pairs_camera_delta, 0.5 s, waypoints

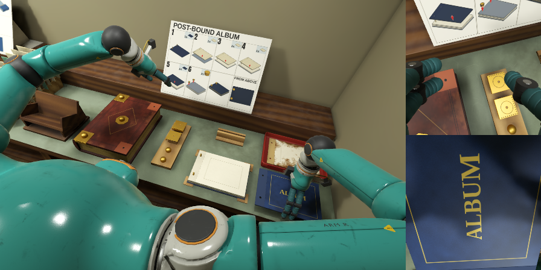R 289 201 723, -7 70 71, -28 67 -69, 126, tips 0 -82 141, 12 81 142, -12 81 142. L -159 -203 778, 28 19 94, 83 45 -34, 66, tips 0 42 145, 12 -41 147, -12 -41 146. Base. Camera 676, 7 -69 -72

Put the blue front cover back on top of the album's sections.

R: position x=-16 y=-9 z=+2 thumb thumb_x=+0 thumb_y=+19 thumb_z=+7 index index_x=+0 index_y=-16 index_z=+6 middle middle_x=+0 middle_y=-16 middle_z=+6 | L: position x=+0 y=+0 z=+0 grip=+1 thumb thumb_x=+0 thumb_y=+0 thumb_z=+0 index index_x=+0 index_y=+0 index_z=+0 middle middle_x=+0 middle_y=+0 middle_z=+0 | base forward=-1 left=+0 turn_left=+0.0
